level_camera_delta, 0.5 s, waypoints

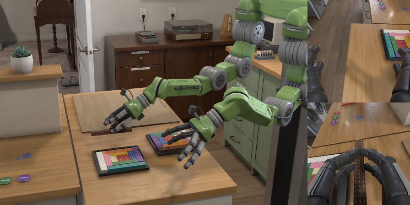R -171 656 1450, -79 52 -32, -25 19 95, 0, tips 18 -3 146, 18 7 146, -18 17 146, -18 -15 146. L 66 604 1151, -79 58 -22, -27 0 96, 126, tips 18 83 141, 18 -83 141, -18 -83 141, -18 83 141. Base. Camera 1641, 0 36 93, 100 0 0

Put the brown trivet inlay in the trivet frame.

R520525436497499499500t500516491i500476486m500476489r500525488 L500500500500501500500t500499500i500499500m500500500r500500500 B499499500
